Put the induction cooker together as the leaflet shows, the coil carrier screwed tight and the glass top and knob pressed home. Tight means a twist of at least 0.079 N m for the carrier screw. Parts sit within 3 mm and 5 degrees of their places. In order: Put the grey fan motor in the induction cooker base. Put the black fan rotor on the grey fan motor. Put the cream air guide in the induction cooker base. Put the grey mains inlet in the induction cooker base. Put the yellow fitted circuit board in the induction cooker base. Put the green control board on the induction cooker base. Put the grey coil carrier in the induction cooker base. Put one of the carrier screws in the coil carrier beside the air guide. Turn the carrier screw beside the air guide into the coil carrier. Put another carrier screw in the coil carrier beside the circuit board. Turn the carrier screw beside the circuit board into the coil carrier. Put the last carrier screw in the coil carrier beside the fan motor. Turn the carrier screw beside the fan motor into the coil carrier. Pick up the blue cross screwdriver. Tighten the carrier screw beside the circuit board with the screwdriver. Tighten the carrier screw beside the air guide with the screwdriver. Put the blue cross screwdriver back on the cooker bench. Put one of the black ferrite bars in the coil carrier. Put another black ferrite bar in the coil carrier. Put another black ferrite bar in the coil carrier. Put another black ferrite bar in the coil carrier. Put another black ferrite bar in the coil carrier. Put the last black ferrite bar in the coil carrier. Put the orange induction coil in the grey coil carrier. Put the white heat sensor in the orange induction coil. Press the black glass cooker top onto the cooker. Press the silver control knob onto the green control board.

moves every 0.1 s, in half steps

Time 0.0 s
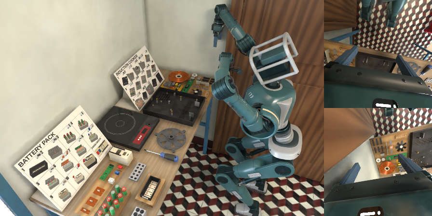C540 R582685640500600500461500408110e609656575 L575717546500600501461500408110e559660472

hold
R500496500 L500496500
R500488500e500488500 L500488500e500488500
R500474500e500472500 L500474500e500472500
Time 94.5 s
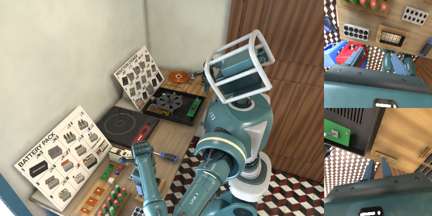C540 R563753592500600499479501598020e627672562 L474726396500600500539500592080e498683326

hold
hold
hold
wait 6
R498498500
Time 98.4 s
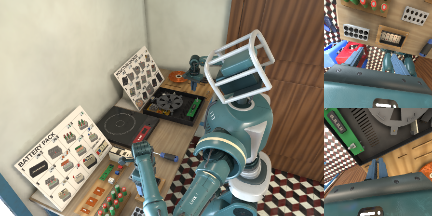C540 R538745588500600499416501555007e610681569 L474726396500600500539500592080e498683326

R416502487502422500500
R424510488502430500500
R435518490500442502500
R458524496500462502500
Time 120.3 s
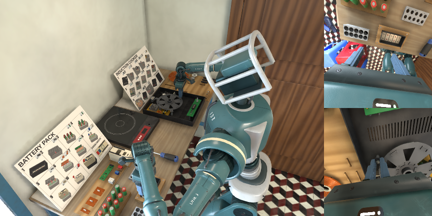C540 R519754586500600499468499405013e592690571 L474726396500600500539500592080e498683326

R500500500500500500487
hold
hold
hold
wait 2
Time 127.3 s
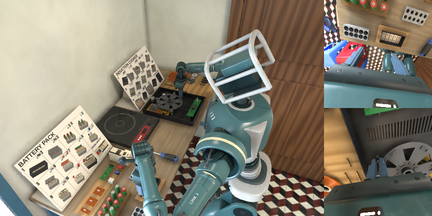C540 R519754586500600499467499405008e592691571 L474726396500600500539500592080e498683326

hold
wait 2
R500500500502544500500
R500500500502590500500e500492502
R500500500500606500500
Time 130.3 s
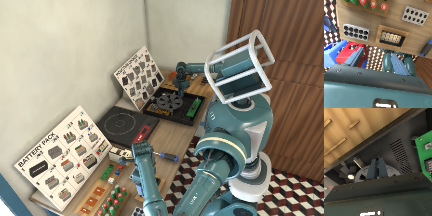C540 R519754586500600500570500429007e593693571 L474726396500600500539500592080e498683326

hold
hold
hold
R500500500500500500514
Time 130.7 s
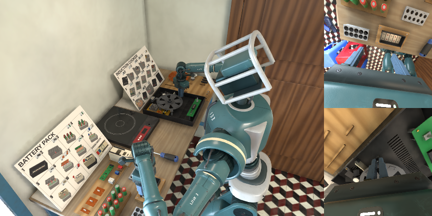C540 R519754586500600500563500422007e592692571 L474726396500600500539500592080e498683326

R500500500500500500507
hold
R500500500
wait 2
R504486501500494500500
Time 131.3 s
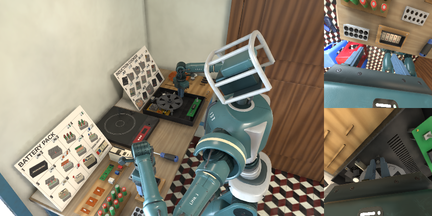C540 R519754586500600500563500423014e592692571 L474726396500600500539500592080e498683326

R509472502500486500500
R521470506500466500500
R536476510500444500500
R545486512500430500500
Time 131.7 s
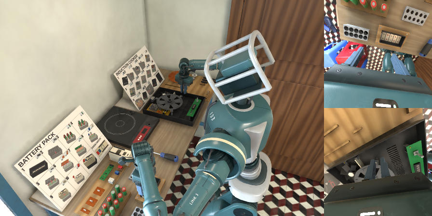C540 R525748587500600500584500446014e597689571 L474726396500600500539500592080e498683326

R547496512500426500500
R547500514500424498500
R547500514500424498500
R547502512500424500500
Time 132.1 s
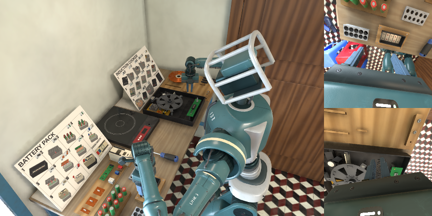C540 R535748590500600500600500501014e606685570 L474726396500600500539500592080e498683326

R547500512500426500500
R547500514500426500500
R547500514500424500500
R547500514500424498500
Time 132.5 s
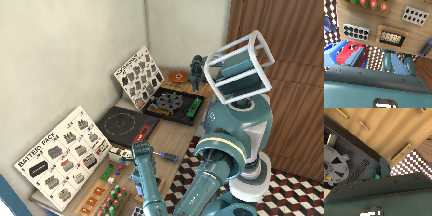C540 R545748593500600500584500555014e614680568 L474726396500600500539500592080e498683326

R547500512500424498500
R545500512500424500500
R547500514500424500500
R547500514500424500500
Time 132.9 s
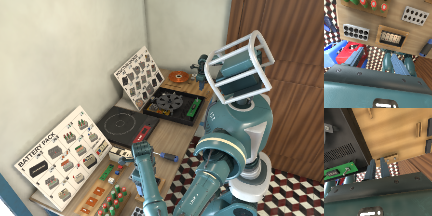C540 R556748596500600500541500591014e621675565 L474726396500600500539500592080e498683326

R545504512498426500500
R543512510498430500500
R539520511500438500500
R526524507502458500500
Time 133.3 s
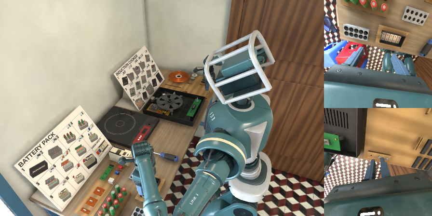C540 R564751598500600499493501600014e625671562 L474726396500600500539500592080e498683326

R513524504500480500500
R504514501
R500506500500498500500
hold
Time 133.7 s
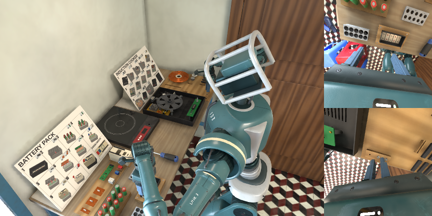C540 R565754598500600499487501599014e625671562 L474726396500600500539500592080e498683326

R500500500
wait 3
R500510500
R498520500
R498526500
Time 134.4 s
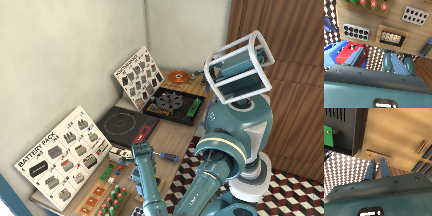C540 R565756599500600499487501599014e625671563 L474726396500600500539500592080e498683326

R500526500
R500522500
R500516500
R500510500
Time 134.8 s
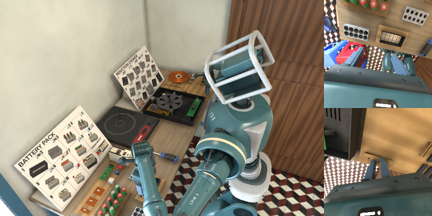C540 R565761598500600499487501599014e623673564 L474726396500600500539500592080e498683326

hold
hold
R500500500500500498485
hold
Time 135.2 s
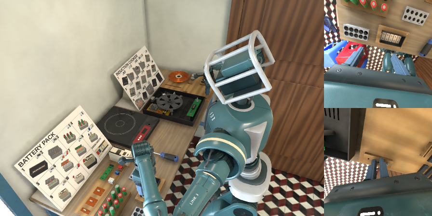C540 R565761598501600499487501599008e623673564 L474726396500600500539500592080e498683326

hold
hold
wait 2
R500484500
R500466500
